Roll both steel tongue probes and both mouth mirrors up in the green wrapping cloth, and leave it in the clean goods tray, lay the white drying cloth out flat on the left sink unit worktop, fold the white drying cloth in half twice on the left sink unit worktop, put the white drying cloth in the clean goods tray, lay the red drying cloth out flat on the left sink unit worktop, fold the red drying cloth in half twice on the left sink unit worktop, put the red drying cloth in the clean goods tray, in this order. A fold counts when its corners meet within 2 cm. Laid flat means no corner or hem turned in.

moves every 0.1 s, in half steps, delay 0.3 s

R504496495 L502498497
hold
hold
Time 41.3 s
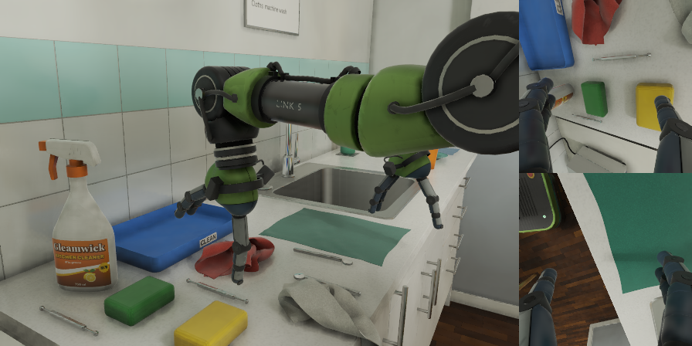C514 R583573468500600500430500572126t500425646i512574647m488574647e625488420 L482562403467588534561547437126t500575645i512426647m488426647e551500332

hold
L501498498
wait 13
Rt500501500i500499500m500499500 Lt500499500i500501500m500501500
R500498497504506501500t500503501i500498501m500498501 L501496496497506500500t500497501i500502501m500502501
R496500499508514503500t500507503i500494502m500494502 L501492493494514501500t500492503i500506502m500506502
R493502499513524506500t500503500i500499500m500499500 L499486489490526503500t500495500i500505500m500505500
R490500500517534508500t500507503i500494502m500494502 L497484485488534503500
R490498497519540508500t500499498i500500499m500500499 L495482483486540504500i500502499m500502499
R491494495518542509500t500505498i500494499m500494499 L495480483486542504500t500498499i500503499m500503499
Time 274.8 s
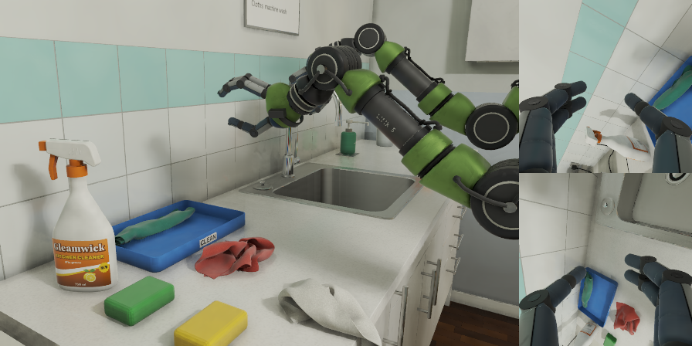C514 R531517537457586528585549482050t500466646i512533647m488532647e635526486 L486518460407510536524590537049t500534645i512467647m488467646e595542391

L532574421550436440500
L543572427546438442500
L548570433545438444500
L554566441541440445500
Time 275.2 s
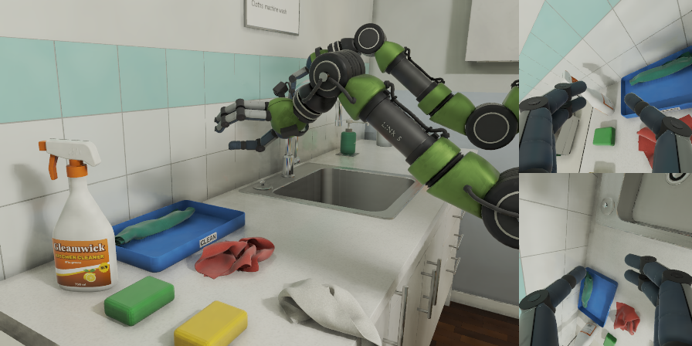C514 R531517537457586528586549482050t500466646i512533647m488532647e635526486 L488530445407537509532564570049t500534645i512467647m488467646e597544388

L560562450539442447500
L562556457538444449500
L564552464534446450500
L565546470533448452500
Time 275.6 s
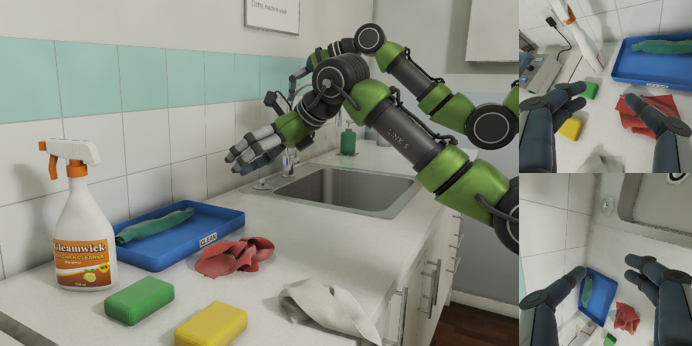C514 R531517537457586528586549482050t500466646i512533647m488532647e635526486 L496542434424564492519535592049t500534645i512467647m488467646e599546385

L565540475530450455500
L562534480528452458500
L560528486525456459500
L557524489523460462500
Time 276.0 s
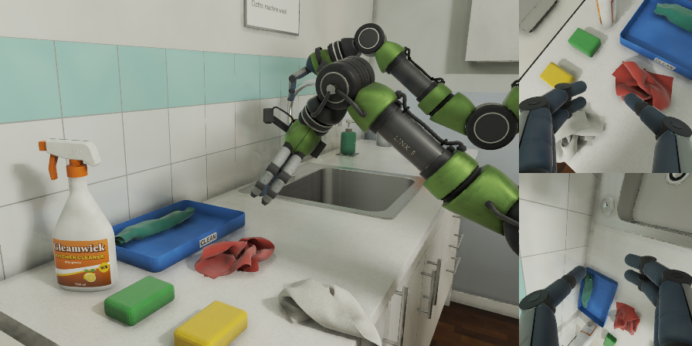C514 R531517537457586528586549482050t500466646i512533647m488532647e635526486 L506551428448585487497514599049t500534645i512467647m488467646e601547382

L555520492520462465500
L549516496519464469500
L544512496517468472500
L540510498515472474500
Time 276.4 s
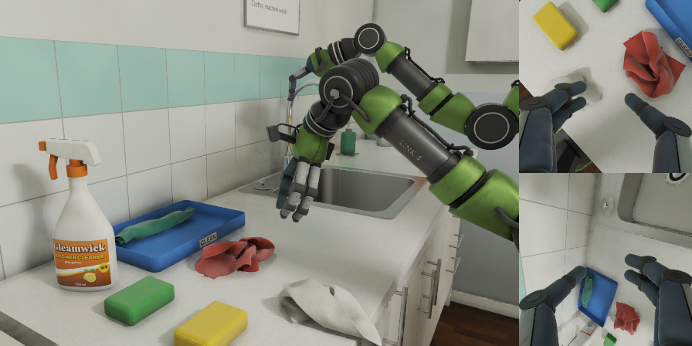C514 R531517537457586528586549482050t500466646i512533647m488532647e635526486 L516557425472595489474503597049t500534645i512467647m488467646e603548380

L534506499513476477500
L530504501511478480500
L524502501510482485500
L520502501507486488500
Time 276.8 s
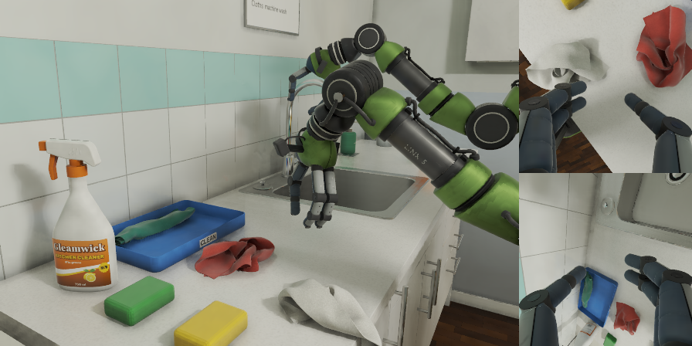C514 R531517537457586528586549482050t500466646i512533647m488532647e635526486 L524559425489599495458500591049t500534645i512467647m488467646e604549379

L516502500505490491500
L511500499
hold
hold
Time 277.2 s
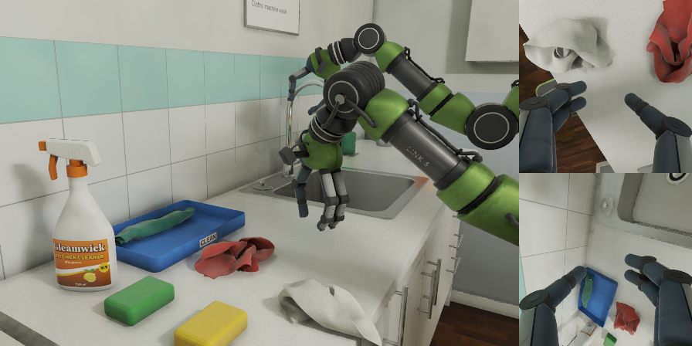C514 R531517537457586528586549482050t500466646i512533647m488532647e635526486 L527560425498600499449500586049t500534645i512467647m488467646e604549379

hold
R513512490500500497500m500501500 L498504496498498499500
R527528478497500495500t500499500i500501500m500502500 L493508492495498496500t500499500
R547550463493498489500 L487516484491496493500
R561568452491498485500t500498500i500502500m500502500 L481522479487496490500i500501500m500501500
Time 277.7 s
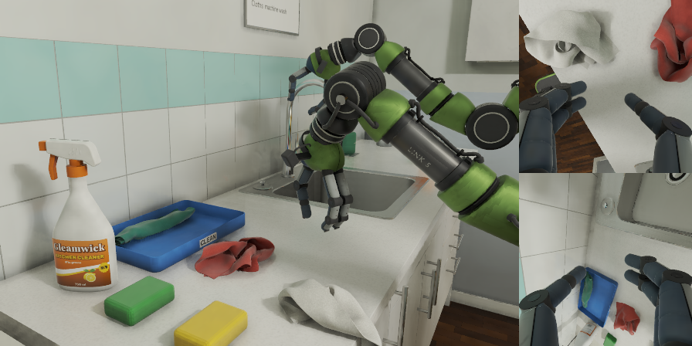C514 R531517537457586528586548482050t500466646i512533647m488532647e635527486 L528560425500600500447500585049t500534645i512467647m488467646e605549378

R569578445488498483500 L477528474484496488500
R573584443489498481500t500498500i500502500m500502500 L474530472483496489500
R574584441489498481500 L474530472483496489500
R576584440489498481500t500498500i500502500m500502500 L475530473483494489500i500501500
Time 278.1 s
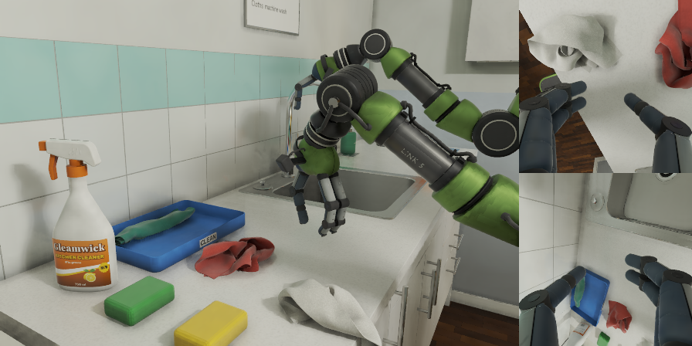C514 R538526531462589525588543481052t500465646i512534647m488534647e641533482 L526563423504600494446507584049t500533645i512468647m488468646e601548379

R576584440488498480500 L475530473483494489500t500499500m500501500
R576586440488498480500t500498500i500502500m500502500 L475530473483494489500
R574586441488498480500 L474530472483496489500t500496499i500503499m500503499
R573584443489498481500i500502500m500502500 L475528473484496488500t500499500i500501500m500501500
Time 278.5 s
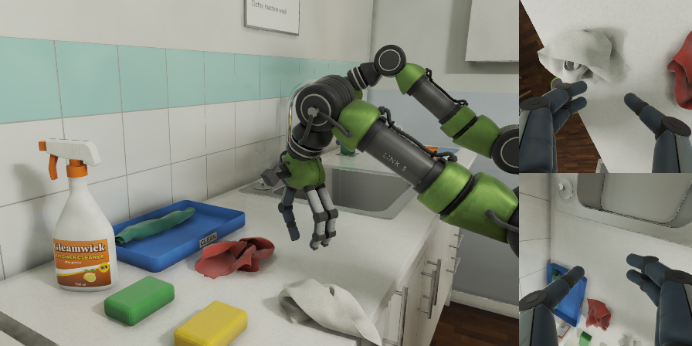C514 R550540521471594519592533479056t500463646i512536647m488536647e650541477 L521568418511598485444519581048t500533645i512468647m488468647e597546381

R564572451490500484500t500499500 L479524475487496490500
R551556461491500488500 L484518482489496494500
R533534475 L491512488492498497500
hold
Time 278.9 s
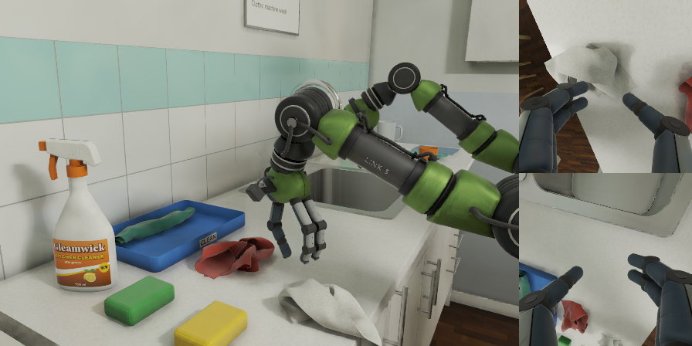C514 R562554512481597512595521479059t500461646i512537647m488537647e660547471 L517573413518595477444530577044t500531645i512470646m488470646e592543382

hold
hold
hold
hold
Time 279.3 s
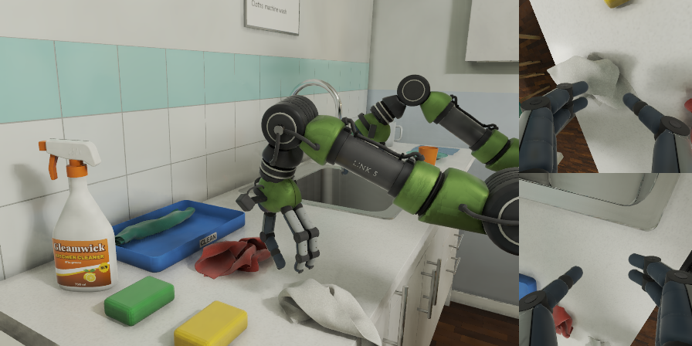C514 R567560507485598510596517478060t500461646i512538647m488538647e663549469 L515575411521594473444534575045t500532645i512470647m488469646e590542382

hold
R503500500
hold
R504500501
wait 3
L504504495495502496500t500504500i500496500m500496500
L506510492491504493500
L507522488483508489500t500512500i500488500m500488500
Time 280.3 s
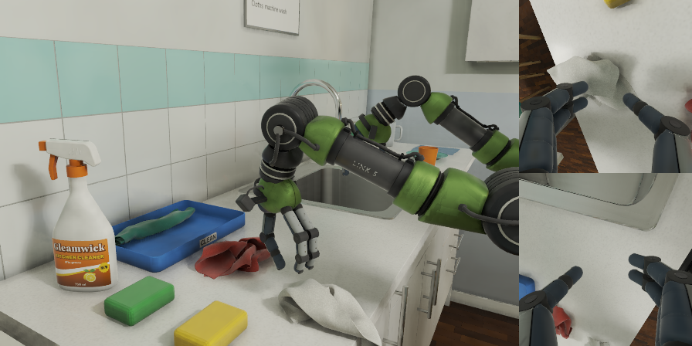C514 R567560508485598509596517478060t500461646i512538647m488538647e664549469 L515575411521594473444534575045t500532645i512470647m488469646e590542382

L508528486480508487500t500503500i500496500m500496500
L508532486485508490500t500510500i500490500m500490500
L511530486i500493500m500493500
L514522483497502498500
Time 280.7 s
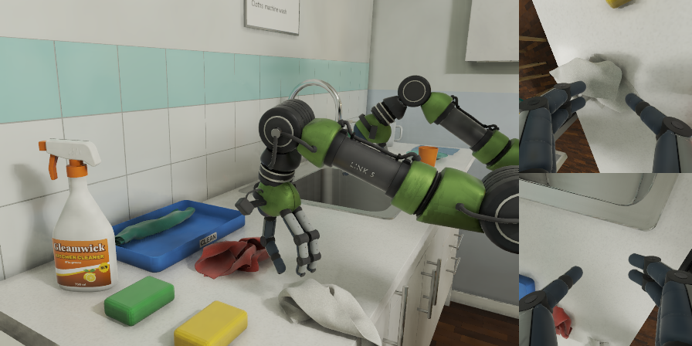C514 R567560508485598509596517478060t500461646i512538647m488538647e664549469 L516578410524591467447541574059t500539646i512463647m488463647e589541383

L516510480
L516500477
L519496476t500497500i500503500m500503500
L519492476t500495500m500504500
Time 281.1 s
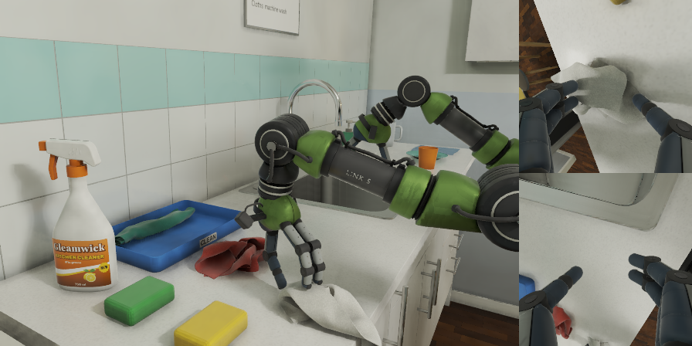C514 R567560508485598509596517478060t500461646i512538647m488538647e664549469 L517582407526588461451547573073t500546646i512456647m488455647e590542383

L516486480t500497500m500503500
L512484484
L510486490t500489499i500509499m500509499
L508490493t500498500i500503500m500503500
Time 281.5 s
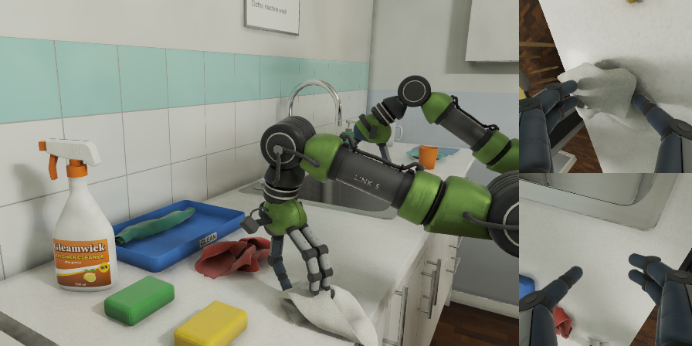C514 R567560508485598509596517478060t500461646i512538647m488538647e664549469 L520582404526588461451547573068t500543646i512457647m488457647e593543381

Lt500493499i500505499m500506499
Lt500503500i500498500m500498500
hold
Lm500498501
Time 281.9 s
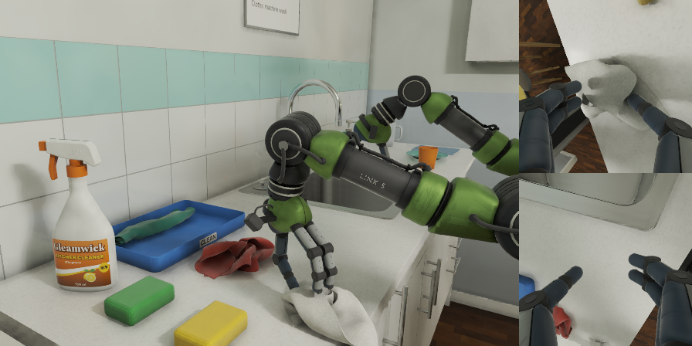C514 R567560508485598509596517478060t500461646i512538647m488538647e664549469 L521580402526588461451547573058t500537645i512462647m488463646e593544380

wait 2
L503500500
L503504500t500499500i500501500m500501500
L505508497t500500501
L508508493i500501500
L511504489t500496500i500503500m500503500
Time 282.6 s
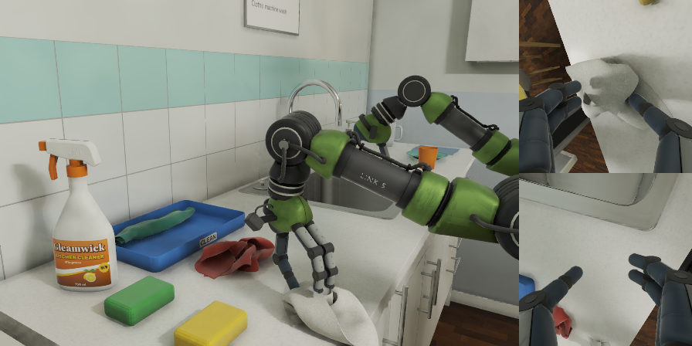C514 R567560508485598509596517478060t500461646i512538647m488538647e664549469 L521580402526588461451547573061t500539645i512461646m488461647e593544380

L514500486t500497500i500503500
L511494486t500495500i500505500m500505500
L510488487t500495500i500505500m500505500
L506486492t500495500i500505500m500505500
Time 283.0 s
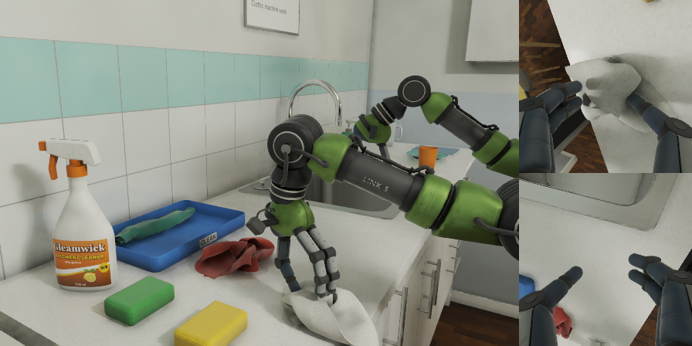C514 R567560508485598509596517478060t500461646i512538647m488538647e664549469 L522581400526588461451547573057t500537646i512463646m488463647e595545379

L507486495t500495500i500505500m500505500
Lt500497499i500502500m500503499
Lt500491498i500506499m500507499
Lt500497500i500502500m500502500
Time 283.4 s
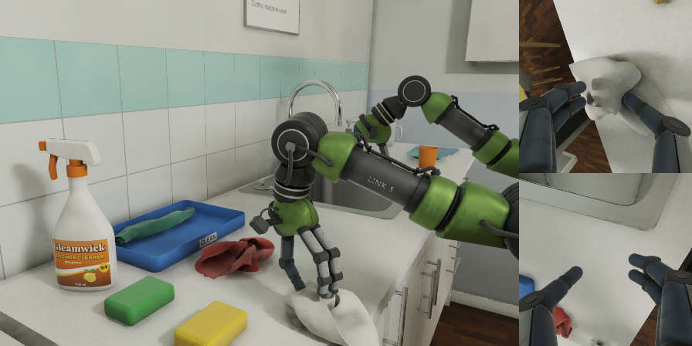C514 R567560508485598509596517478060t500461646i512538647m488538647e664549469 L523580399526588461451547573047t500532646i512468647m488468647e596545379

Lt500501500
Lt500504501
Lm500499500
hold
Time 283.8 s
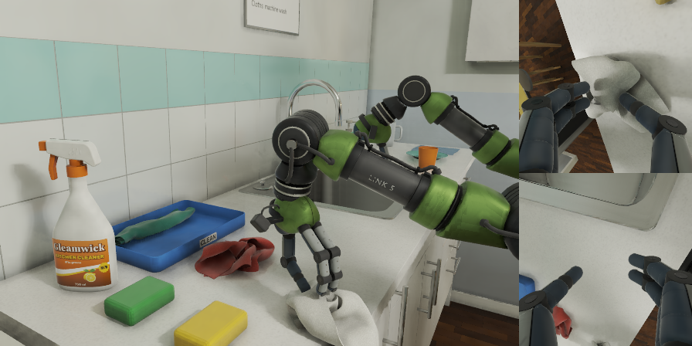C514 R567560508485598509596517478060t500461646i512538647m488538647e664549469 L524579399527588461451547573038t500527645i512471646m488472647e596545378

hold
L500498503t500499500i500501500m500501500
L499500504t500494498i500505499m500505499
L495502509499500502500t500495500i500505500m500505500
L494504511t500492500i500508500m500508500
L493504512t500490501i500510501m500510501
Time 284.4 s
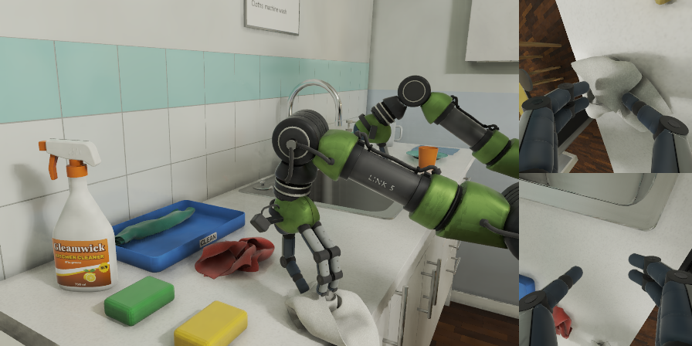C514 R567560508485598509596517478060t500461646i512538647m488538647e664549469 L523579399527588461451547573041t500530646i512471646m488472647e595545379

L493502512t500495499i500504499m500504499
L492502514t500498500i500502500m500502500
L492502514t500495500i500505500m500506500
L493502512t500497501i500504501m500504501
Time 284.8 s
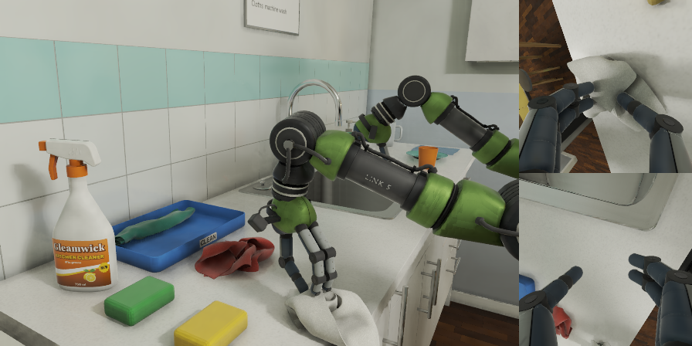C514 R567560508485598509596517478060t500461646i512538647m488538647e664549469 L522580401526588461451547573023t500520645i512480647m488480647e594544380

L495500509t500496500m500505500
Lt500495500i500505500m500506500
Lt500495500i500506500m500506500
Lt500495500i500506500m500506500
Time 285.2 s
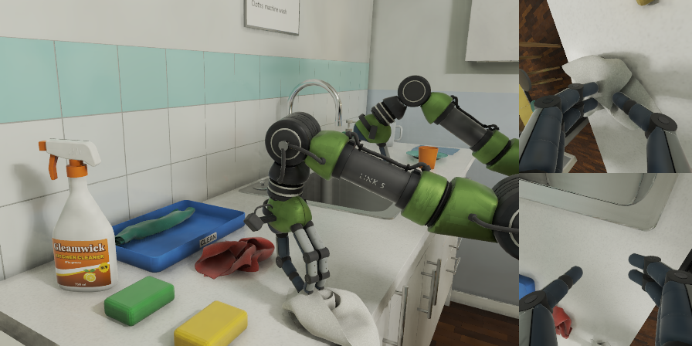C514 R567560508485598509596517478060t500461646i512538647m488538647e664549469 L520580403526588461450547573015t500516646i512484647m488485647e593543381

Lt500495500i500506500m500506500
Lt500495500i500506500m500506500
Lt500495500i500506500m500506500
Lt500495500i500506499m500506499
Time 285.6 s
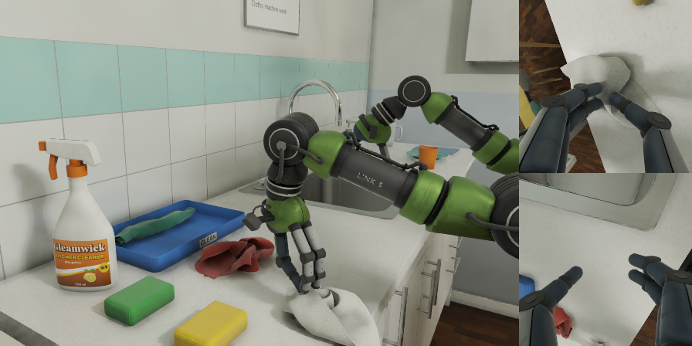C514 R567560508485598509596517478060t500461646i512538647m488538647e664549469 L520580403526588461450547573004t500511645i512490647m488491647e593543381

Lt500495500i500506499m500506499
Lt500494499
Lt500490495i500508496m500509496
Lt500481489i500516492m500516492
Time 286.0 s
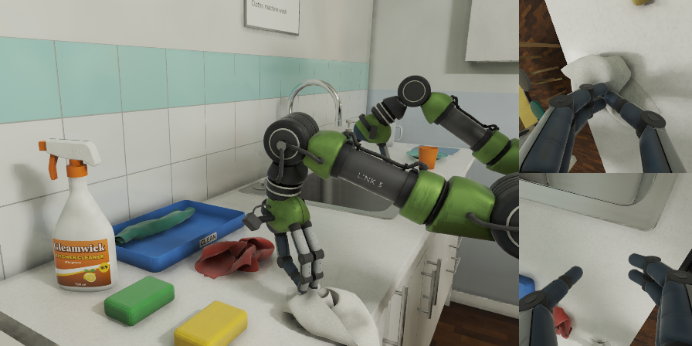C514 R567560508485598509596517478060t500461646i512538647m488538647e664549469 L520580403526588461450547573000t500507646i512496647m488495648e593543381

Lt500475484i500521489m500521488
Lt500477486i500519490
hold
Lt500479487
hold
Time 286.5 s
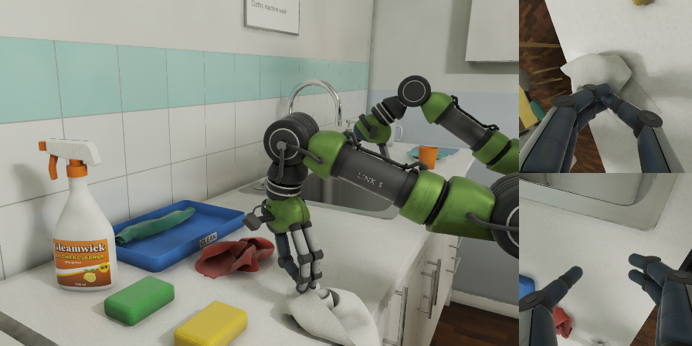C514 R567560508485598509596517478060t500461646i512538647m488538647e664549469 L520580403526588461450547573000t500502644i512499646m488499646e593543381

Lm500518490
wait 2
L500492503503500502500
L498482509506500505500
L496470515511500506500
L495462519514500508500
L494456521515500510500
L493452522517500511500
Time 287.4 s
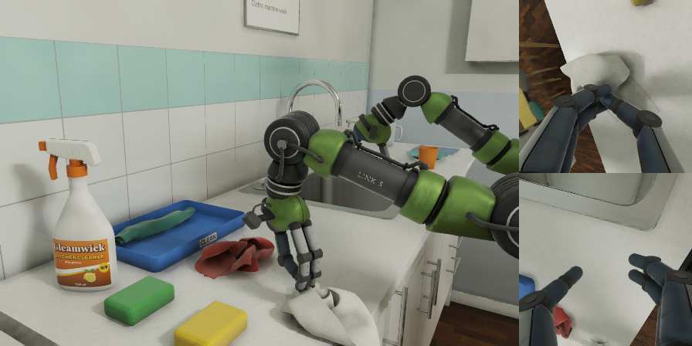C514 R567560508485598509596517478060t500461646i512538647m488538647e664549469 L520579404525589463450545574000t500502644i512499646m488500646e593543381

L493450522517500511500
L493452522517500511500
L495460519514500508500t500504502i500497501m500496501
L496468515511500509500
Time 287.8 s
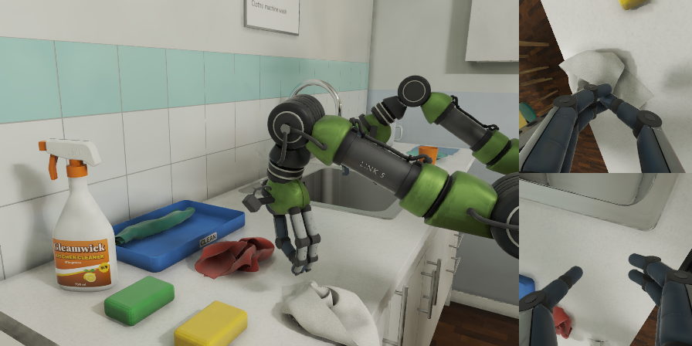C514 R567560508485598509596517478060t500461646i512538647m488538647e664549469 L518572408520593470448536577000t500502644i512499646m488500646e592543381

L498478509t500503501m500497500
L499488504i500499500
Lt500500499i500500499m500500499
Lt500494497i500505497m500505497
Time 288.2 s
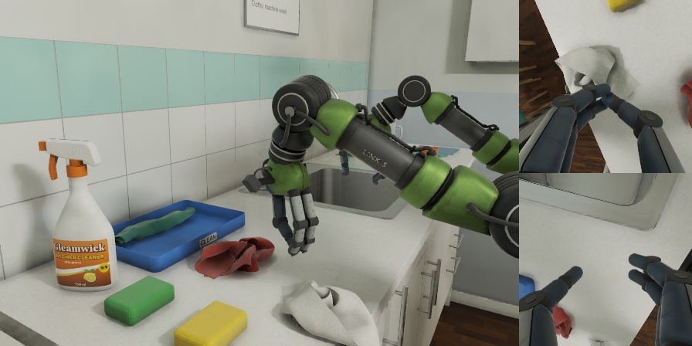C514 R567560508485598509596517478060t500461646i512538647m488538647e664549469 L517566411515596478446527580000t500504645i512497647m488497647e592543381

Lt500488494i500509495m500509495
Lt500482490i500514493m500514493
hold
Lt500486492i500512494m500512494
Lt500489494i500510495m500510495
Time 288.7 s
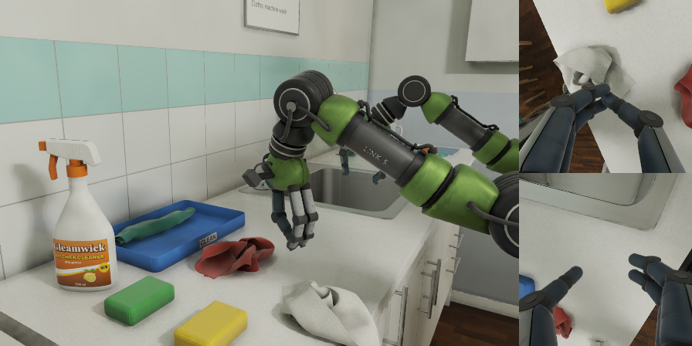C514 R567560508485598509596517478060t500461646i512538647m488538647e664549469 L517566411514597478446526580000t500502644i512498646m488498646e592543381

hold
Lt500488494
Lm500511495
Lt500489494m500510495
Lt500490495i500509496m500509496
Lt500491495i500508496m500508496
hold
Li500508496
Lt500490495i500509496m500509496
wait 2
Lt500491495i500508496m500508496
Lt500492496i500507497m500507497
hold
Li500508496m500508496
Li500507497m500507497
Lt500493497
Lt500492496
Lt500493497i500506497m500506497
Lt500494497i500505497
hold
Li500506497
Lt500492496i500508497m500507497
Lt500491495i500508496m500508496
Lt500492496i500507497m500507497
Lt500493496m500506497
Lt500492496m500507497
hold
Lt500491495i500508496m500508496
Lt500492496
hold
Lt500490495m500509496
hold
L503500500502502501500t500491495m500508496
L502510501504504501500t500496498i500503498m500503498
L502524504509506505500t500503501i500498500m500497500
L502542507514510508500t500516502i500486501m500486501
L502558507518514512500t500508502i500494501m500494501
L501564508520516513500t500514501i500487501m500487501
L502564507518514512500t500515500i500485500m500485500
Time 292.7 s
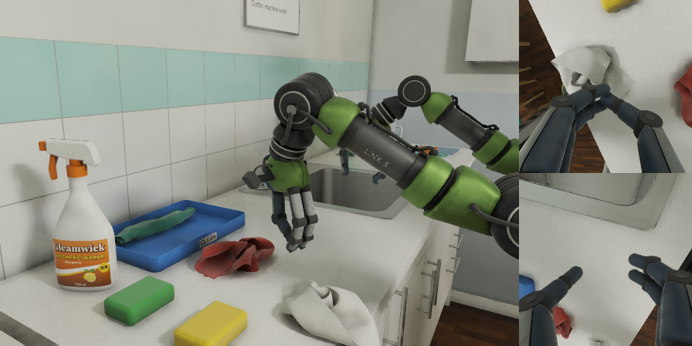C514 R567560508485598509596517478060t500461646i512538647m488538647e664549469 L517568412513597481448523582000t500503644i512496646m488496646e594544379

L501556506514510508500
L502548504509506505500i500490500
L502540501
L502536501
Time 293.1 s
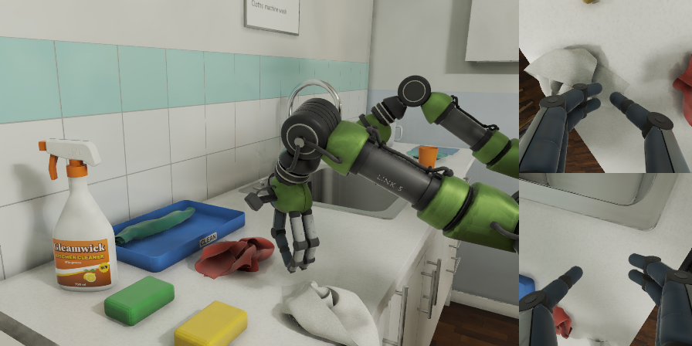C514 R567560508485598509596517478060t500461646i512538647m488538647e664549469 L516578413505599490454511588021t500520646i512482647m488481647e600548376

L503528500
L503522500
hold
hold
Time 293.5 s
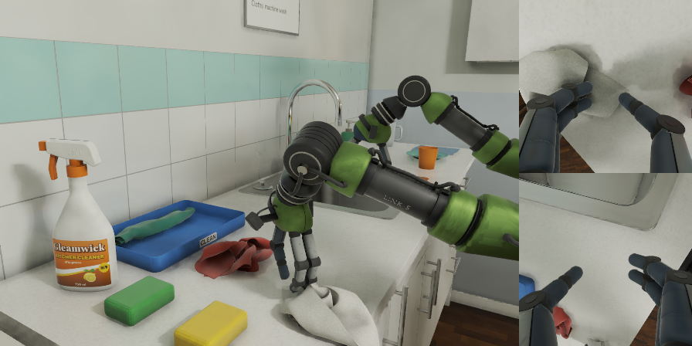C514 R567560508485598509596517478060t500461646i512538647m488538647e664549469 L516585414504600493455508589034t500526645i512475647m488475647e602548375

hold
hold
L503500500
L503508500
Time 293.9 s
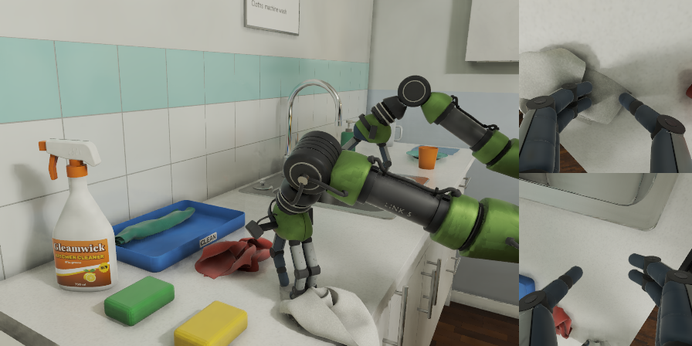C514 R567560508485598509596517478060t500461646i512538647m488538647e664549469 L516588414504600493455508589034t500526645i512475647m488475647e602549375

L504516498
L504518498499500502500
L502518497
R500500500 L504518495
Lt500502501
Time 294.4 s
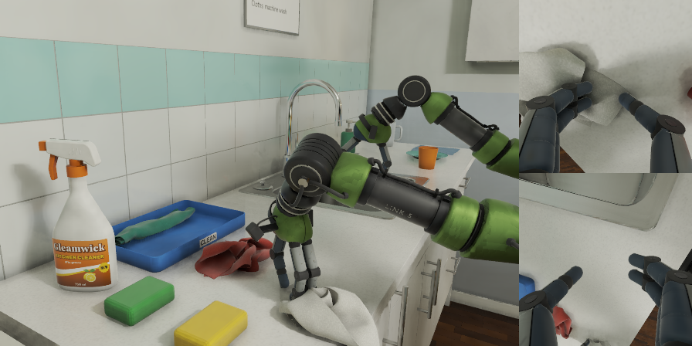C514 R567560508485598509596517478060t500461646i512538647m488538647e664549469 L516588414504600494455507589034t500526645i512475647m488475647e603549375

hold
Lt500503502
hold
Li500501500
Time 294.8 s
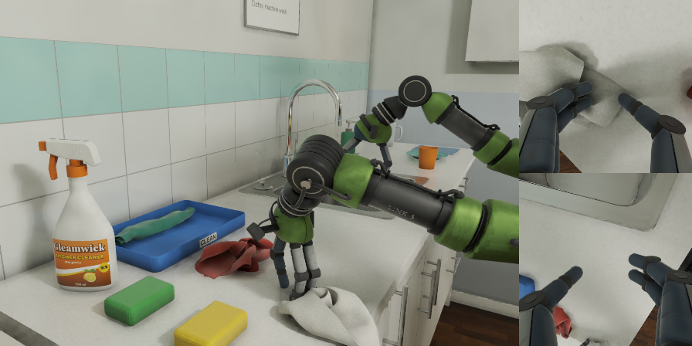C514 R568560508485598509596517478060t500461646i512538647m488538647e663549470 L516589414502600494455506589033t500525644i512475647m488474646e603549375

L505514494t500499500i500503499m500502499
L505512491495498493500t500493498i500508498m500507498
L505510491493498492500t500485495i500513496m500513496
L505508491492498494500t500479492i500517494m500517495
L506506492494500495500t500482494i500515495m500516496
L507504495494500498500t500488496i500511497m500512497
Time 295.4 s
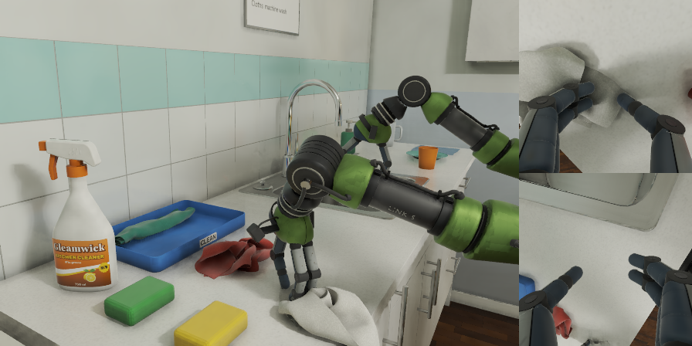C514 R567560508485598509596517478060t500461646i512538647m488538647e663549470 L516589413504600493455508589021t500519642i512481645m488480645e603549375

L507504495495500496500t500492498i500508498m500509498
L507506495t500493498i500509498m500508499
L507510495497500498500t500491497i500510497m500508498
L506512492i500511496m500509498
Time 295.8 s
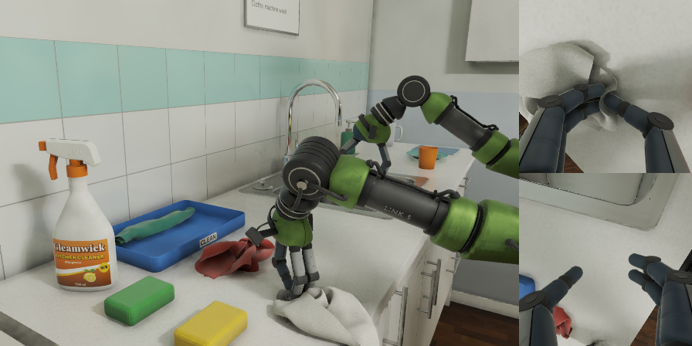C514 R567560508485598509596517478060t500461646i512538647m488538647e663549469 L517590412506599490455512588000t500506639i512491643m488492642e602549375

Lt500489496i500511496
L506512492m500509497
L509510492t500488495i500512495
L507510491i500512495m500509497
hold
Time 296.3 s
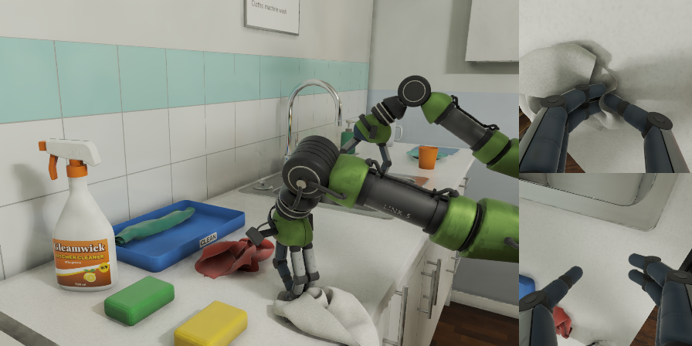C514 R567560508485598509596517478060t500461646i512538647m488538647e663549469 L517590412506599489455513588000t500506640i512492643m488493642e602548375

hold
L507510495m500509497
Lt500488494i500512495
hold
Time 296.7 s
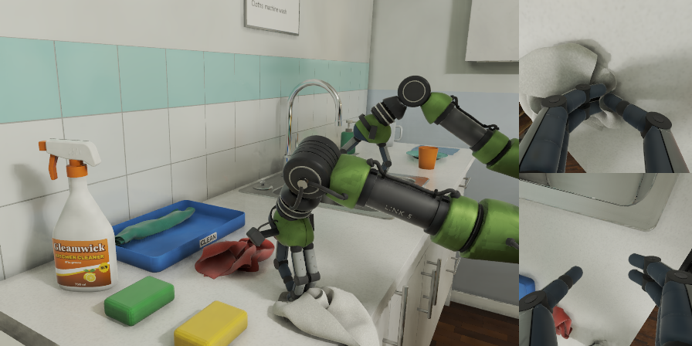C514 R567560508485598509596517478060t500461646i512538647m488538647e663549470 L517590411507599489455513588000t500506640i512493644m488494642e602549375

Lm500509497
hold
Lt500487494
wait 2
L507506495m500510497
L507502495
L505492497500500500500i500512495m500510496
L504480498502500501500
L503464502505498504500t500486493i500513494
L501446508508498506500m500511495
L501436511509496507500
